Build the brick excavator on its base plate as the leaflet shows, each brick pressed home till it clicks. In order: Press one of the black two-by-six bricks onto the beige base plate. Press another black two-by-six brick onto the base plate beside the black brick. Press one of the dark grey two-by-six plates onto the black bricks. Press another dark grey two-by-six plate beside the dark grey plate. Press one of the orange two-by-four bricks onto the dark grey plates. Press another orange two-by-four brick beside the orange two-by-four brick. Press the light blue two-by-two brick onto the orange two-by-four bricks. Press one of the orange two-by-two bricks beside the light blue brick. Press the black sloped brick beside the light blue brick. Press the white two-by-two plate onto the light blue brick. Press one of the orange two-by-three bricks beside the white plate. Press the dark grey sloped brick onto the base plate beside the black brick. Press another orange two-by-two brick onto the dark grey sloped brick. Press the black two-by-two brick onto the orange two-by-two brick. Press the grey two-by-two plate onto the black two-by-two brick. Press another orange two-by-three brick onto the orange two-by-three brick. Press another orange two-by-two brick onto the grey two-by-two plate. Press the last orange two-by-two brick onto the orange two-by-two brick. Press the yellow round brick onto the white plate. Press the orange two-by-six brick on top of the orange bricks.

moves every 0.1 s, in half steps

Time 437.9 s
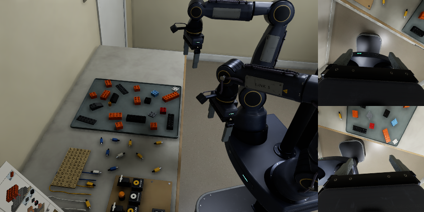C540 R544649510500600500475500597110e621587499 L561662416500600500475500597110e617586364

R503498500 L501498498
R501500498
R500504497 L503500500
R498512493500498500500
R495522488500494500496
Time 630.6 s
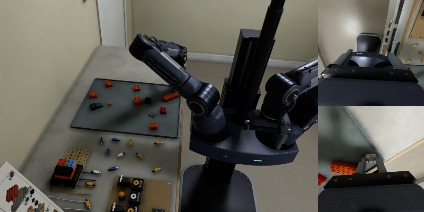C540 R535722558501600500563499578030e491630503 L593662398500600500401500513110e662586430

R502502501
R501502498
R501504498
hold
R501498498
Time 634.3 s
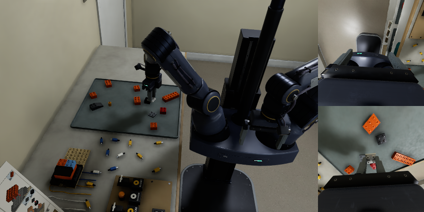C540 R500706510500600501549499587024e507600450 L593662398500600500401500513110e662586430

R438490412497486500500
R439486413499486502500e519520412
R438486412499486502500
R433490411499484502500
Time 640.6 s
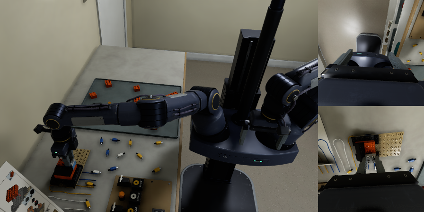C540 R425705410501600501512499599024e503637407 L593662398500600500401500513110e662586430

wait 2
R502504501
R503510503
R503512503
R502512501
R502510501
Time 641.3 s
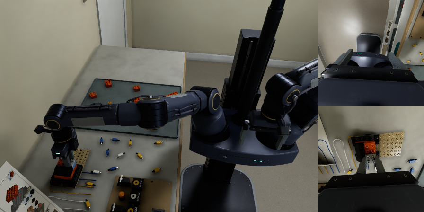C540 R425706410500600501512499599024e503637407 L593662398500600500401500513110e662586430

R502514501
hold
R502516501
hold
hold
R502518501
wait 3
R502514501
R502508501
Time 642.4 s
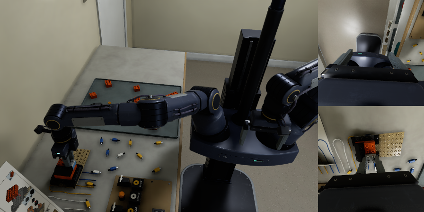C540 R425706410500600501512499599024e502637407 L593662398500600500401500513110e662586430

R502504501
R503502503
R503500503
hold
R503498503
hold
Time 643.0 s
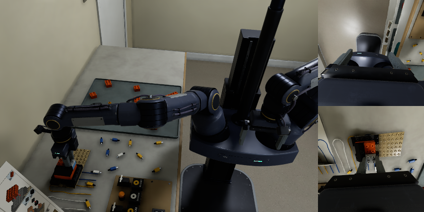C540 R425706410500600501512499599024e503637407 L593662398500600500401500513110e662586430

hold
hold
R502498501500500500515
R502498501500500500511
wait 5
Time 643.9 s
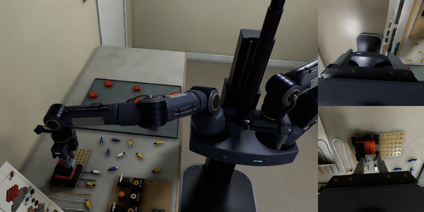C540 R425706410500600501512499599035e503637407 L593662398500600500401500513110e662586430

hold
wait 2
R503490500
R504480501
R505464504
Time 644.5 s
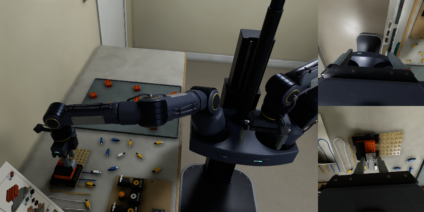C540 R425703410501600501511499599035e503636407 L593662398500600500401500513110e662586430

R507454511
R519464537
R536484566e524466499
R547498588
